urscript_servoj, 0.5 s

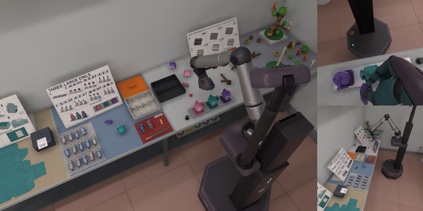R joints -3 42 11 89 -20 74 -113, 489 -5 175, 17 -66 -73, -76 39 -52, 0, tips 15 37 124, 16 58 126, 7 44 65, -10 43 58, -21 41 53. Torso joints 681. Base. Camera -402 734 1526, 54 -21 -81, -43 -90 -5
servoj([-0.0605, 0.7281, 0.1904, 1.5543, -0.3534, 1.2950, -1.9641])
rq_move(255)
set_thumb([0.015, 0.037, 0.124])
set_index([0.016, 0.058, 0.126])
set_middle([0.007, 0.044, 0.065])
set_ring([-0.010, 0.043, 0.058])
set_little([-0.021, 0.041, 0.053])
set_torso([0.681])
set_base([0.000, 0.000, 0.0000])

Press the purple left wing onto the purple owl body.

servoj([0.0168, 0.9908, 0.1174, 1.4441, -0.5663, 1.6118, -2.3460])
set_thumb([0.016, 0.044, 0.122])
set_index([0.017, 0.051, 0.123])
set_ring([-0.010, 0.043, 0.057])
set_little([-0.022, 0.041, 0.052])
set_base([0.000, 0.000, 0.0001])
